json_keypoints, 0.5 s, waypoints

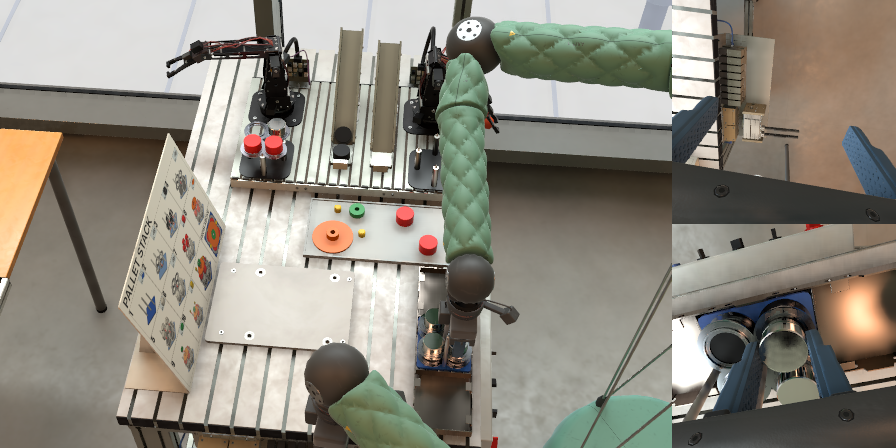R 534 117 47, 0 0 -100, -11 99 0, 39. L 698 482 277, 0 0 -100, 0 100 0, 110. Base. Camera 566 1105 1601, 13 -61 -78, -98 -20 0
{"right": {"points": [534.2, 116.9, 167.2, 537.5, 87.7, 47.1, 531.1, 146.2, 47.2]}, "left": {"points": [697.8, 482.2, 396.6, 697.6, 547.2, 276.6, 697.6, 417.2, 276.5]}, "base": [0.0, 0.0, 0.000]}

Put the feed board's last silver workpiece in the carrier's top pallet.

{"right": {"points": [534.1, 117.7, 163.7, 538.3, 80.7, 43.8, 530.2, 154.1, 43.6]}, "left": {"points": [697.8, 482.6, 396.5, 697.6, 547.6, 276.5, 697.6, 417.6, 276.5]}, "base": [0.0, -0.1, 0.000]}
